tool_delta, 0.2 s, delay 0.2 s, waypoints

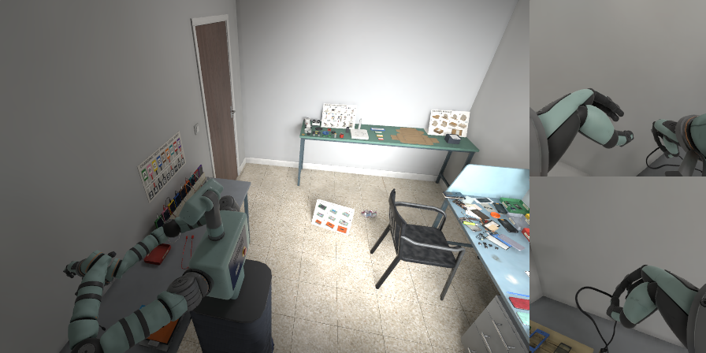R -793 1059 634, -31 75 -58, -95 -18 27, 0, tips 15 32 90, 17 42 92, 5 37 54. L -739 885 635, -33 94 8, 92 34 -19, 28, tips 13 -19 104, 17 -60 106, 4 -60 105. Base. Camera 2147, -1 55 83, 100 1 0

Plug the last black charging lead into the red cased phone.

R551521429501499498501t500503499i500496498m500500500 L501500500499499501501t499499500i500500500 B500500500
